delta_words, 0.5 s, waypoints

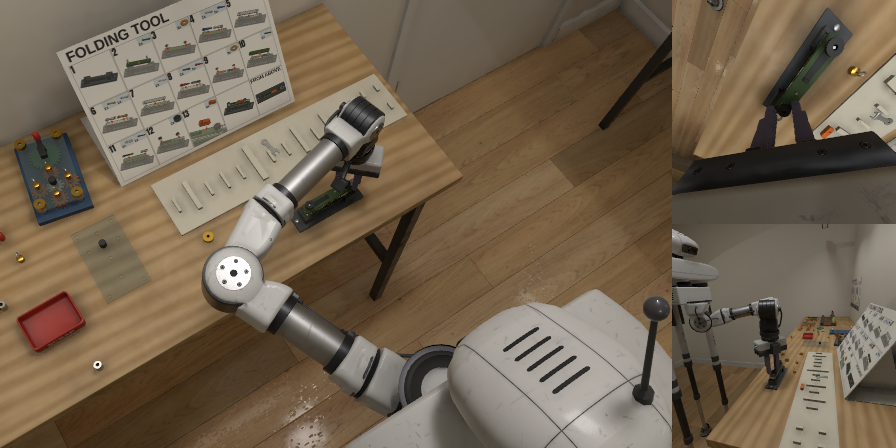R 144 1229 681, 0 100 0, -99 0 13, 22. Base. Camera 2143, 9 90 43, 100 -10 0

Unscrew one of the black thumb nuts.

R away 1 cw 64 B500500500
